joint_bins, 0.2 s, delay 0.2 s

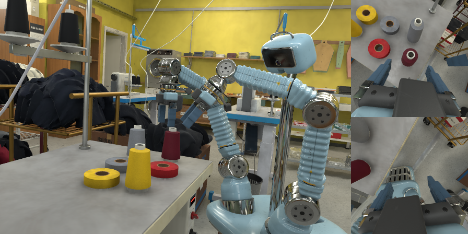R joints 7 10 36 73 -24 107 24, 424 -203 912, 0 0 -100, 0 -100 0, 94. L joints -42 6 10 88 -31 71 30, 431 -6 945, 54 -21 -82, -36 -93 0, 94. Torso joints 253. Camera 886 887 1090, -42 -90 -13, -91 41 7

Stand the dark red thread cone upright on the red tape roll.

128 128 128 128 128 128 128 255 133 136 124 138 124 108 132 255 128
